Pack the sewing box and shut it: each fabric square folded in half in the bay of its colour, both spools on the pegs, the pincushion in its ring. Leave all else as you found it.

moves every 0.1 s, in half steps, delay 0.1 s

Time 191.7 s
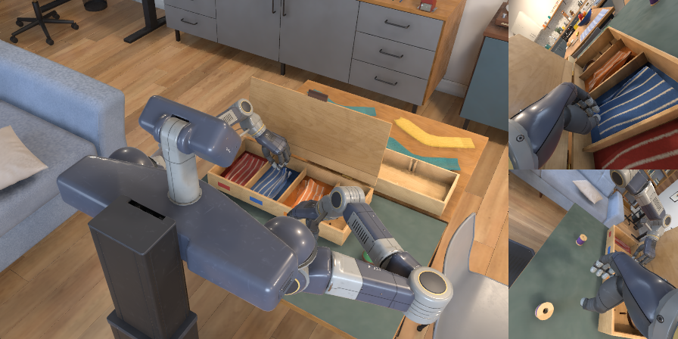C541 R536770487500600501426500568057t515511625i521583625m503583625r487583622l473586609e589721403 L521787584518598502414515549000t516459622i521445624m504443624r487441622l472439609e443734540

R517520437t500498500i500502500m500502500r500502500l500501500e478514429 L500524500m500499501
R515520445e476510437 L500520500
R511518455 L497518499
R508514469 L499512498
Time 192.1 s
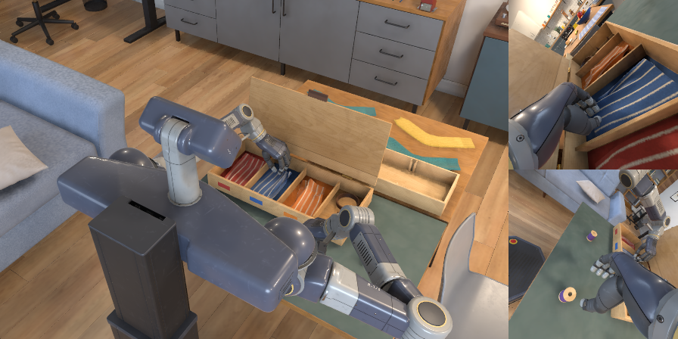C541 R539775474500600500426500568061t515509625i521585625m504585625r487585622l473587609e584724387 L522792584518598502414515549007t515464624i521442625m504442626r487441622l472439609e446735539

R504508481 L498508497
R501502490 L497502499
hold
L498498497
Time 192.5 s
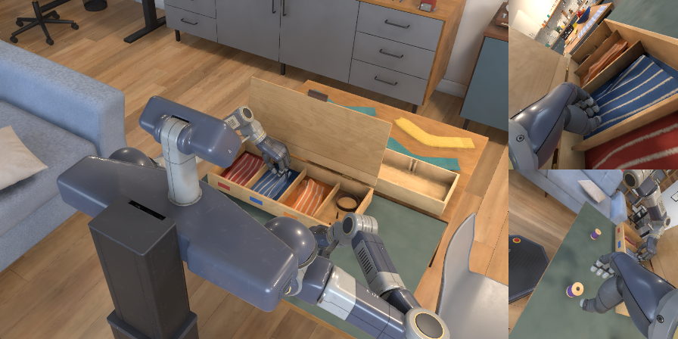C541 R540777471500600500426500568061t515509625i521585625m504585625r487586622l473587609e581725381 L521795584518598502414515549007t515464624i521442625m504442626r487441622l472439609e448734538

hold
hold
L496498498499500498500
L496498498498500494500
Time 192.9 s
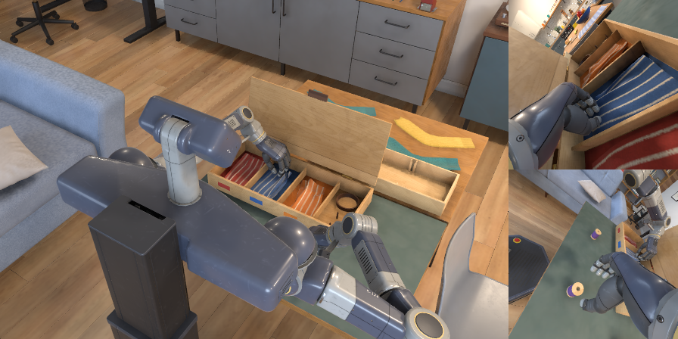C541 R540777471500600500426500568061t515509625i521585625m504585625r487586622l473587609e581725381 L522794584518598502414515549007t515464624i521442625m504442626r487441622l472439609e448734538

L497498495497502492500
L497500495497500495500
L498502497497500495500
hold
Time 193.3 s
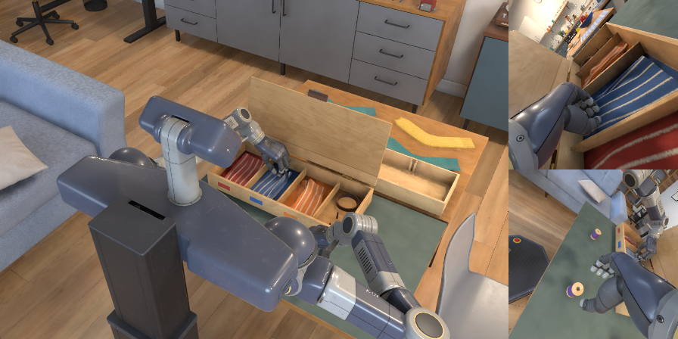C541 R540776471500600500426500568061t515509625i521585625m504585625r487586622l473587609e581725381 L522794584522597500415519549007t515464624i521442625m504442626r487441622l472439609e448735538

L498502497500498500500t500503501i500498500m500498500r500498500l500498500
L500502496
L501502494501498502500t500507501i500495500m500496500r500496500l500496500
L506500494502498503500t500508501m500496500r500496500l500496500
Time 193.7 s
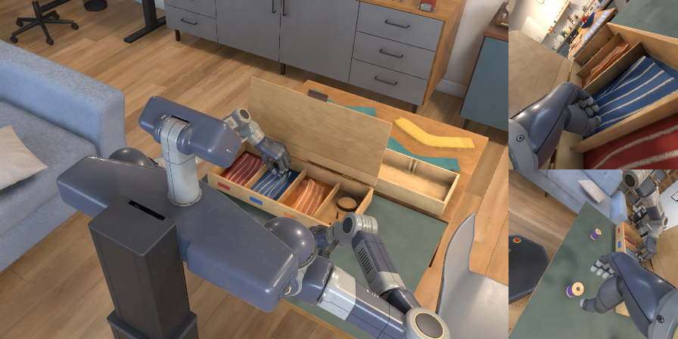C541 R540776471500600500426500568061t515509625i521585625m504585625r487586622l473587609e581725381 L522795584523597499415521548010t515465624i521440625m504440626r487439622l472437609e448735538

L506502494502498503500t499508501
L505502492502498503500t499511500i500495500m500494500r500494500l500494500
L505502492503498505500t499509500i500497500m500497500r500497500l500497500
L506502494503498505500t500513499i500492500m500493500r500493500l500493500
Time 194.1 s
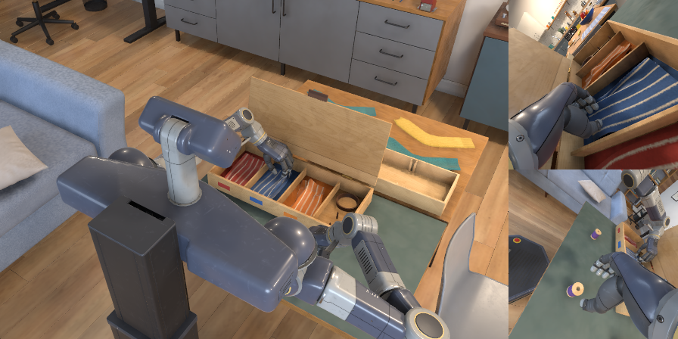C541 R540777471500600500426500568061t515509625i521585625m504585625r487586622l473587609e581725381 L524794583521598501414517547023t515473624i521435625m504434626r487434622l472432609e447736538

L506500494503498505500t500510500i500496500m500496500r500497500l500497500
L506500494503498505500t500514500i500492500m500492500r500492500l500492500
L506500494503498505500i500492501m500495500r500495500l500495500
L504500495502498503500t500512500i500492501m500493500r500493500l500493500
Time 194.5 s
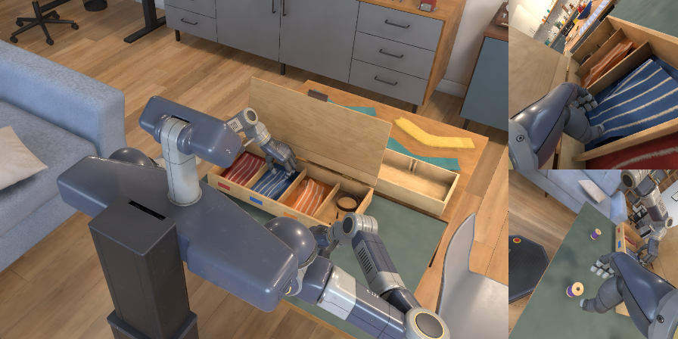C541 R540777471500600500426500568061t515509625i521585625m504585625r487586622l473587609e581725381 L525794582516599504412513546041t514484624i521428625m504427626r487427622l472425609e446737538

L502500496501498502500i500495500r500495500
L502502496t501506500m500496500l501496500
L501502497500498500500t501502500
Lt502500500
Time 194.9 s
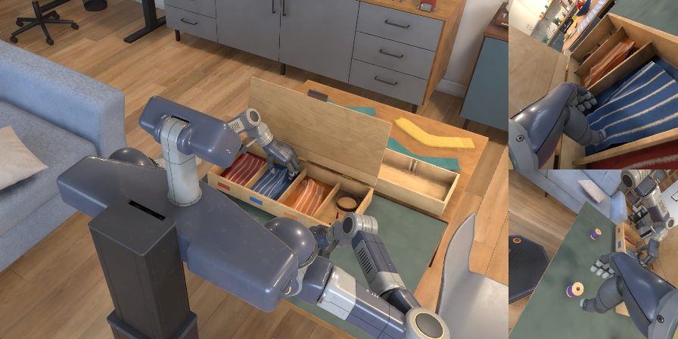C541 R540776471500600500426500568061t515509625i521585625m504585625r487586622l473587609e581725381 L526794582515599505412511546055t514492624i521422626m504422626r487421622l472420609e447736538

Lt502498500
Lt502496501
Lt502495501
L498500497t502494501
L498496497t502494500
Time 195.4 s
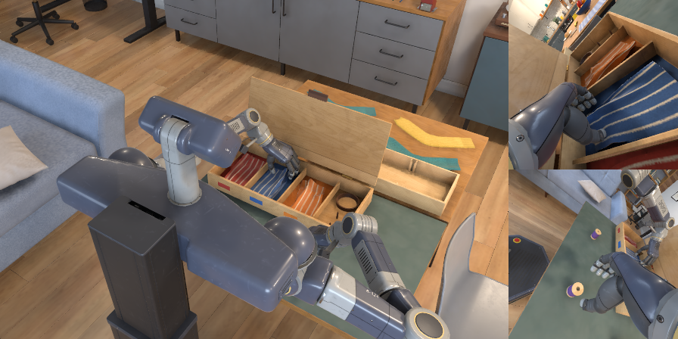C541 R540776471500600500426500568061t515509625i521585625m504585625r487586622l473587609e581725381 L526794582514599505411510545054t515490624i521421625m504421626r487421622l473418609e447737538

L498490497t501494500
L495480496498500501500
L492474495498498504500t499496500i500504500m500505500r500504500l500503500
L491476497497498507500i500502500m500502500l500505500
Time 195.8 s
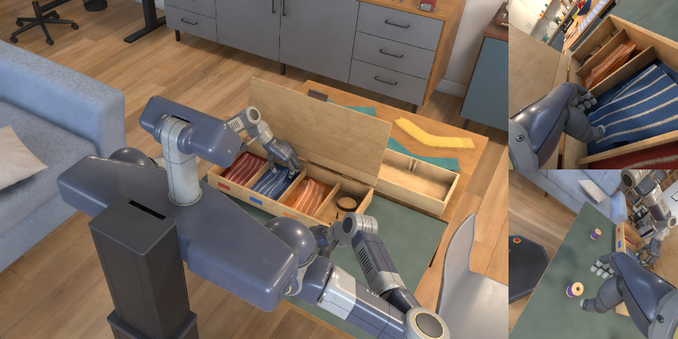C541 R540777471500600500426500568061t515509625i521585625m504585625r487586622l473587609e581725381 L526792581513599504411510545048t516484624i521421625m504421626r487421622l473418609e446736538

L488482496495500508500t499493499i500504499m500503499r500506500l500507500
L488490493495500508500t500496500i500505500m500506500r500506500l500504500
L488500493497498507500t500496500m500505500l500504500
L491508497t500498500i500504500m500504500
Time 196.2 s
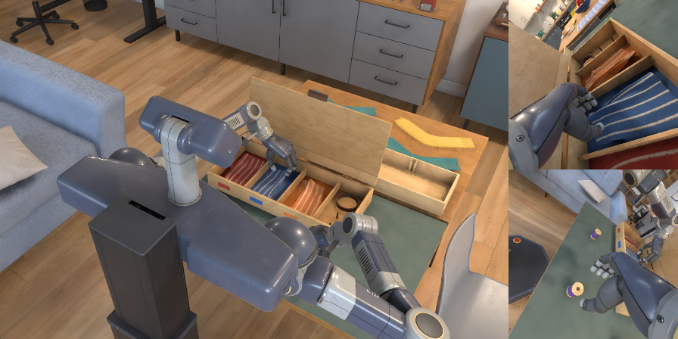C541 R540776471500600500426500568061t515509625i521585625m504585625r487586622l473587609e581725381 L524789581508600502410507544038t515479624i521426625m504426625r487427622l473425609e445734539

L493514497t500497500i500501500m500500499
L496518498t500493499i500503500m500502500
L497520499t500499500i500501500m500501500
L499514498t500496499i500503499m500502500r500503500l500504500
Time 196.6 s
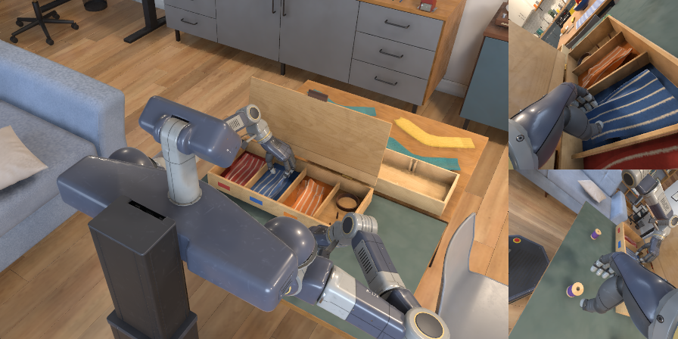C541 R540776471500600500426500568061t515509625i521585625m504585625r487586622l473587609e581725381 L523792580507600501410506543031t515475624i521429625m504429625r487430622l473427609e445735539

L499508498t500503501i500499500m501500500r500500499l500501500
Li500499500r500499500
Ll500498500
Lm499500500
Lm499500500
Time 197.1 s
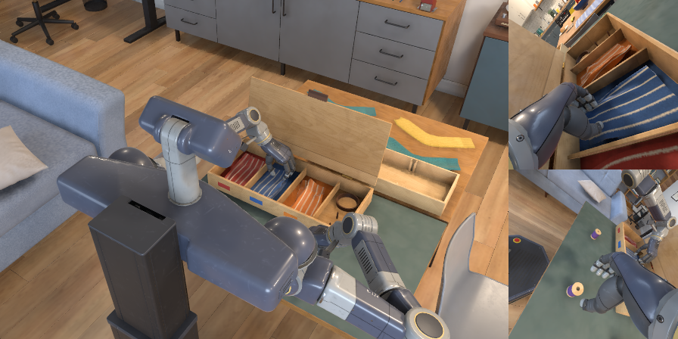C541 R540776471500600500426500568061t515509625i521585625m504585625r487586622l473587609e581725381 L523794581507600501410506543031t515476625i521430625m504430625r487429622l473428609e446736538

hold
L499502498501502502500
L499504498502502503500
L499504498
hold
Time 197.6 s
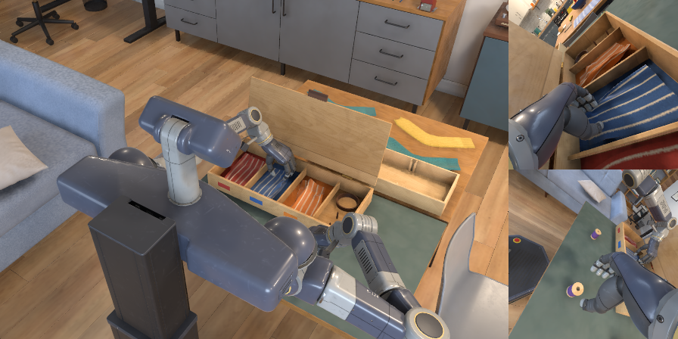C541 R540776471500600500426500568061t515509625i521585625m504585625r487586622l473587609e581725381 L523795581506600502410504544031t515476625i521430625m504430625r487429622l473428609e448735538

L496504498
Lt499502500i500499501m501498501r500499500l500498500
L499504498m501497501
L501504497t499504499i500497500m501495500r500497500l500497500
L502504496500500500500t499504500m500496500
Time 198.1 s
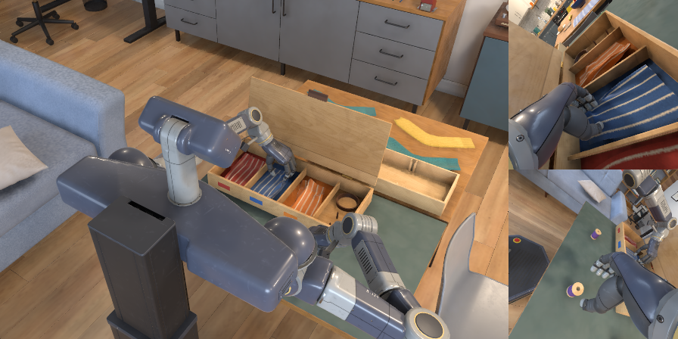C541 R540776471500600500426500568061t515509625i521585625m504585625r487586622l473587609e581725381 L523795581505600503410504544033t515477625i521429626m505428626r487428622l473426609e448735538

L503504493t499505500i500497500r500497500l500498500
L501502494t499505500i500497500l500498500
L502504496500500500500t499506500i500496500m499498500r500497500l500496500
L502504496t500506500i500497500l500497500
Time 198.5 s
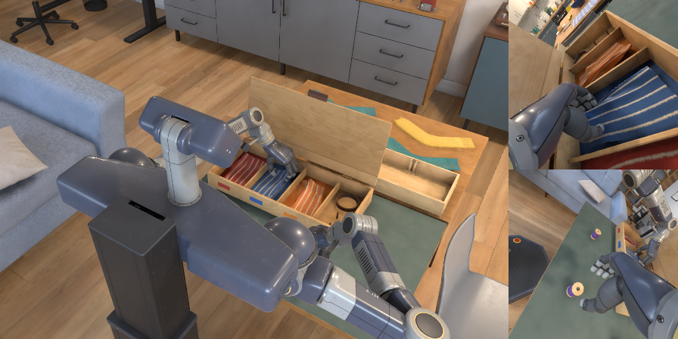C541 R540777471500600500426500568061t515509625i521585625m504585625r487586622l473587609e581725381 L524795580505600503410503544041t515481624i521425625m504425626r487425622l472423610e448735538

L501502494t500506500i500497500m500497500r500496500l500497500
L500504496
L501504497t500505500i500498500m500498500r500497500l500498500
L501504497
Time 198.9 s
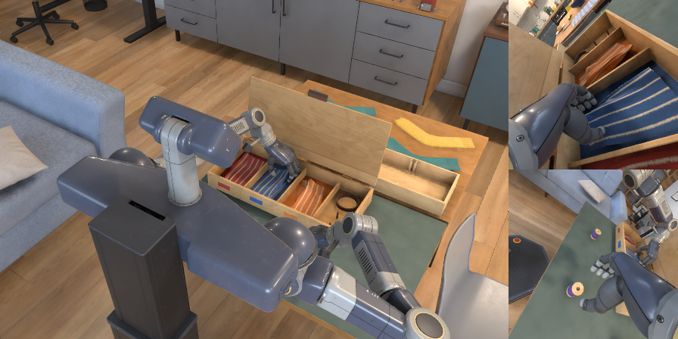C541 R540777471500600500426500568061t515509625i521585625m504585625r487586622l473587609e581725381 L526795579505600503410503544049t515486624i521422625m504422626r487421622l472420610e449735538

hold
L498504497t500502501
Lt499501501
Lt499500501m500499500
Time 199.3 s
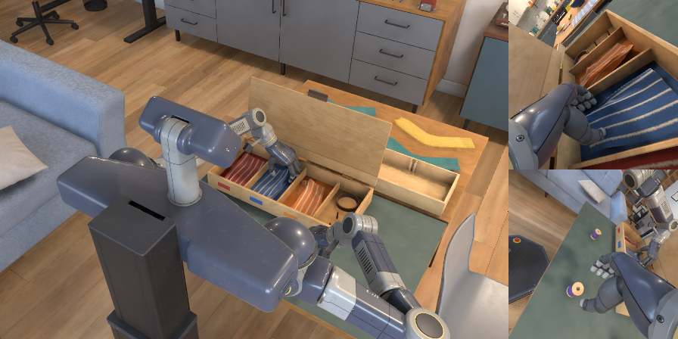C541 R540776471500600500426500568061t515509625i521585625m504585625r487586622l473587609e581725381 L526795579505600503410503544052t515489624i521421625m504422626r487420622l472419610e450735538

Lt499499500
L494502499t500499500
L493488500t500498500
L493470500498498501500
L490444495498490504500
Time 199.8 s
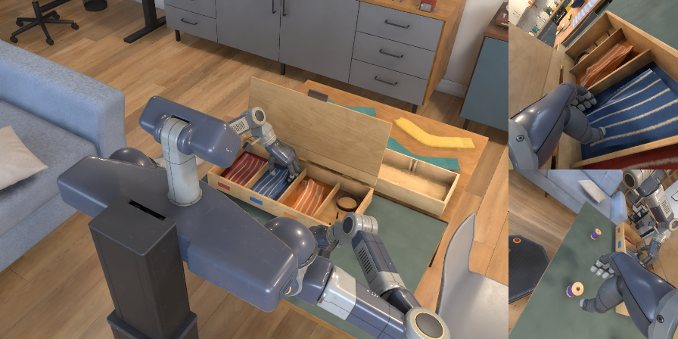C541 R540777471500600500426500568061t515509625i521585625m504585625r487586622l473587609e581725381 L526793579504600503410503544051t515487625i521421625m504421626r487420622l472419610e449735538

L486428485494484506500i500498500m500499500r500499500l500498500
L478432474496488505500
L474446460498494504500t500503500i500496500m500496500r500496500l500496500e443498511
L467460445e435508506
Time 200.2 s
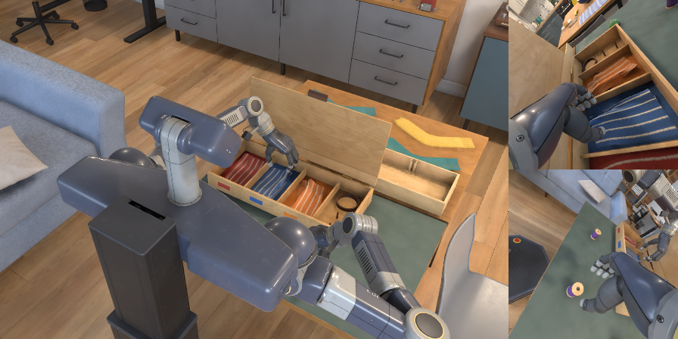C541 R540776471500600500426500568061t515509625i521585625m504585625r487586622l473587609e581725381 L522780575500600501407500536052t515486625i521420625m504420626r487419622l472417610e440733541

L463468436e432516498
L461482432e438522492
L464492433497500499500e446524490
L467496433e452524488
